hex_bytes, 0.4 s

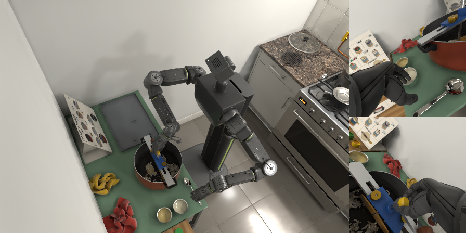R -14 1384 739, -6 100 4, -78 -2 -62, 15, tips 13 26 104, 20 54 105, 5 52 105, -9 36 47, -18 35 43. L 220 1497 534, -11 97 21, 88 0 48, 35, tips 13 -15 105, 18 -63 105, 3 -63 105, -10 -64 102, -24 -66 92. Base. Camera 1620, 5 81 59, 100 -6 0

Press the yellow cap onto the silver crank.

8067F7829800800800FF58008008008008008008008008008008008008008008008008008008008008008F0800800800800800800800800800800800800800800800800800800
